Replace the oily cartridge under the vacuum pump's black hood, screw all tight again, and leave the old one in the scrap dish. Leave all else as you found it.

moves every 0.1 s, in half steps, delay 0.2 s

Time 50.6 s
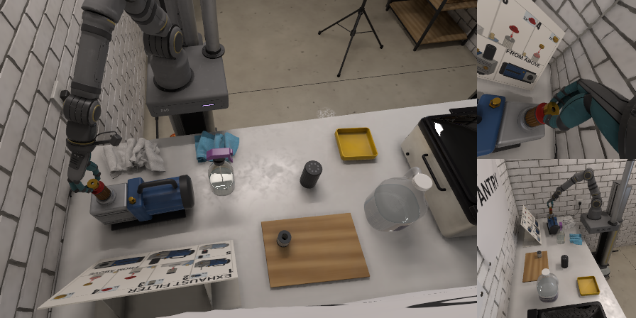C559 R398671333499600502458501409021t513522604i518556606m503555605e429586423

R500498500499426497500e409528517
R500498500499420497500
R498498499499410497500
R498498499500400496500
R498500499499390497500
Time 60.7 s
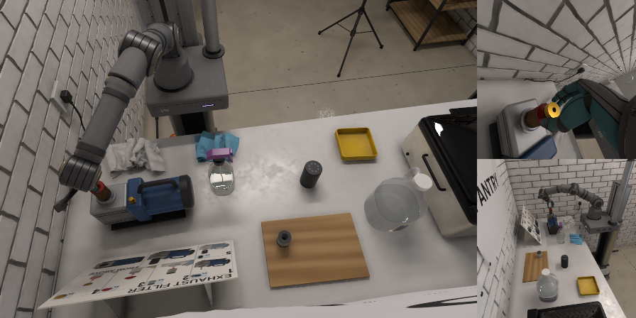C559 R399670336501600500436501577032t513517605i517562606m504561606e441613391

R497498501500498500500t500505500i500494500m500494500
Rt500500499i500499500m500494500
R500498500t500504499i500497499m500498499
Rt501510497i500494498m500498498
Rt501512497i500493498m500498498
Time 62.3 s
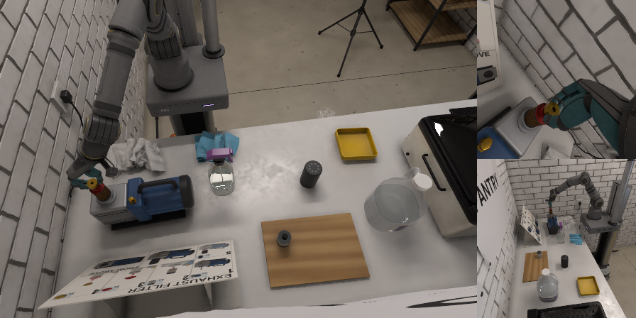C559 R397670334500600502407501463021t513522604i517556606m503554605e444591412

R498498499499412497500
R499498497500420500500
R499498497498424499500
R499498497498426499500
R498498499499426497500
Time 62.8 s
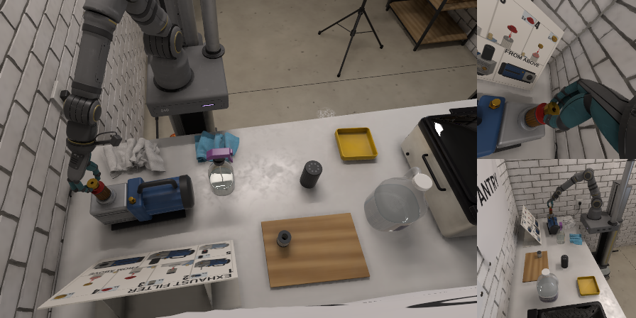C559 R398670333498600502457501410021t513522604i517556606m503555605e432586422

R499498497499424497500e408522516
R499498497499416497500
R497498498499408497500
R498498499499396497500
R498500499499384497500
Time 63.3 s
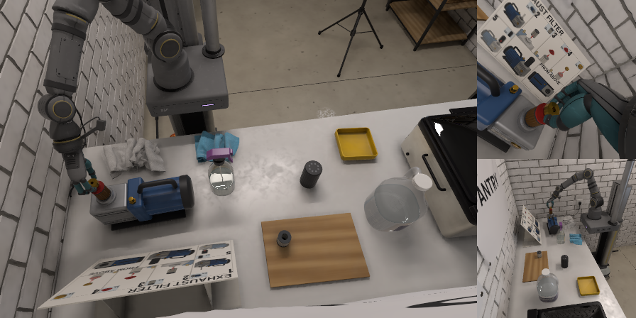C559 R399670332498600501517502402021t513522604i517556606m503554605e413589426

R498500499501376498500
R499500497501372498500
R499500497501372498500
R499500497501374498500t499512497m501497499
R500500500502404501500t499505499i500496499m500499500
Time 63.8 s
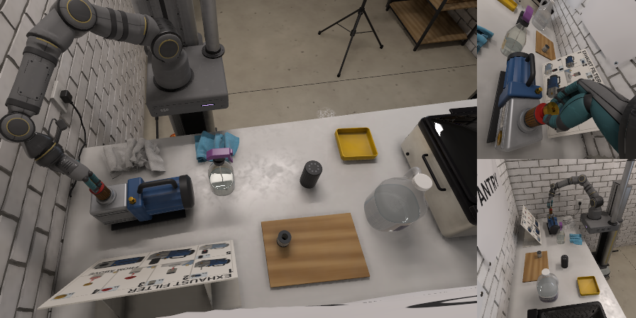C559 R400670332498600499589501455021t514522604i518556606m503554605e396606418

R500500500502448501500t499500500i500499500m500501500
Rt499499500i500501500
R500500500502500501500t499498500i500501500m500502500
R500500500502532501500t499498500i500502500m500502500
R500502500502574501500t500496500i500503500m500504500
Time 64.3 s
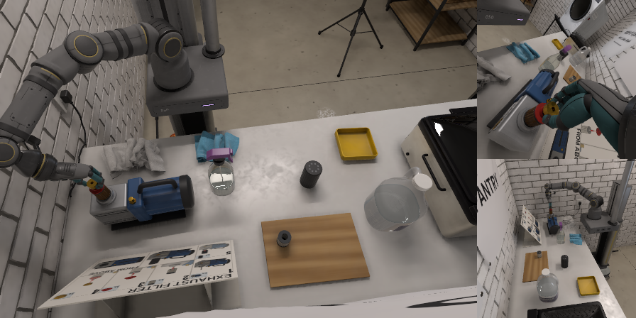C559 R401670333500600498600501506024t514521604i518558606m503556605e397621403

R499502502500608500500t499493500i500507499m500508500
R498500503500622500500t499495500i500505499
R499498502501626498500m501505500
R499498502501626498500
R498498499500624500500
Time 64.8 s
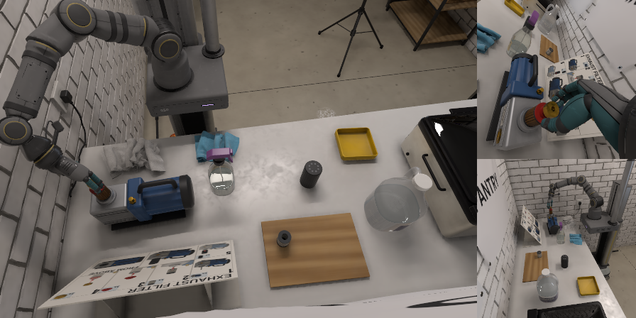C559 R400670332498600500583501444037t513514604i518564605m503563605e395608416

R500498500499622502500
R500498500499614502500
R500498500499606502500
R499496497499598502500
R501496498497592501500
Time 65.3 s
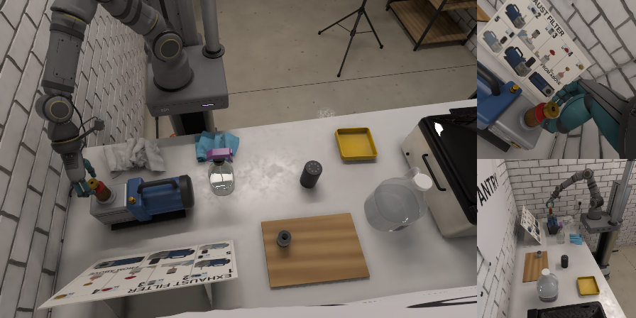C559 R398670332499600502503502400038t513514604i518565605m504564605e412589426

R501496498497588501500
R501496498499590502500
R501496498501596503500
R501498498501608503500e558522455
R499498497500618504500
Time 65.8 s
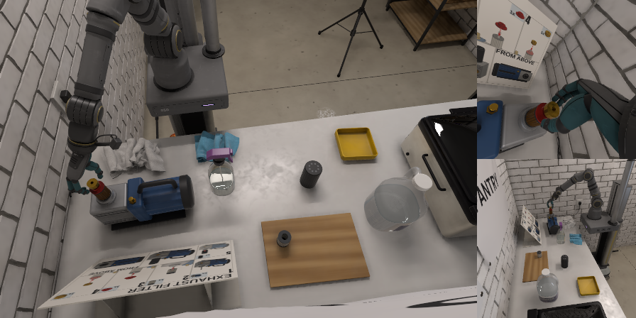C559 R397670334501600502436502423038t513514604i518565605m504564605e433586421

R498500499500624504500
R501500498502624504500
R503500499502624504500
R503500499502624501500
R501500498502626501500
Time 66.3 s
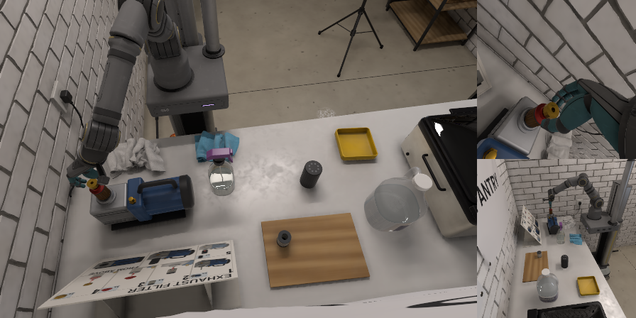C559 R397670335502600501400502505038t513514604i518565605m504564605e444593408

R501500498502620501500t500503500i500498500m500497500
R500502500503584499500t500506500i500495500m500495500
R500502500503542499500m500495500
Rt500505500i500496500m500495500
R502500501t500504500i500496500m500495500
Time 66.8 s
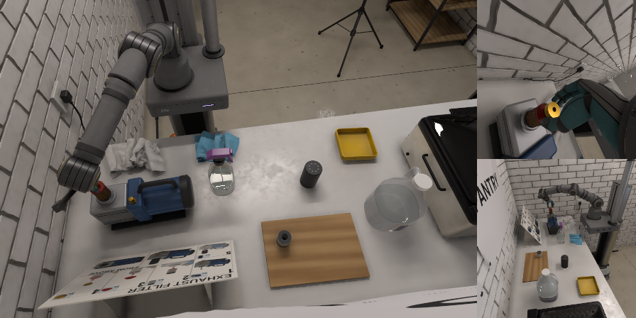C559 R399670336502600500437501578032t513517604i518562605m504561605e440613391

R500500500500498500500t500504500i500496500m500495500
Rt500504500i500496500m500495500
R500498500t500502499i500499499m500499499
Rt500507498i500496499m500498499
Rt501512496i499493498m500496498
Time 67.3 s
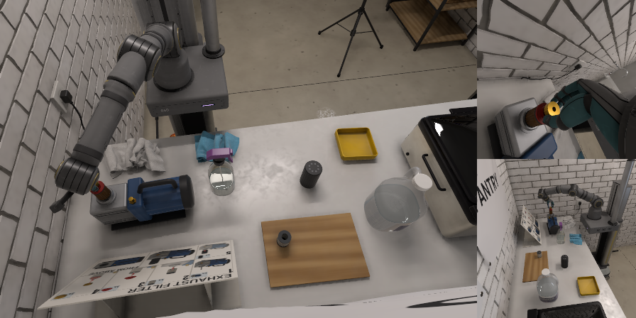C559 R399670336502600500439501579023t513521605i518558605m504556606e439615390

R500500500500496500500t501513496i499492498m500495498
R499500502500462500500i499492498m500494498
R501500503500418500500t501512497
R501498503500388500500i500492498
R502498501500376500500
R500498500500376500500
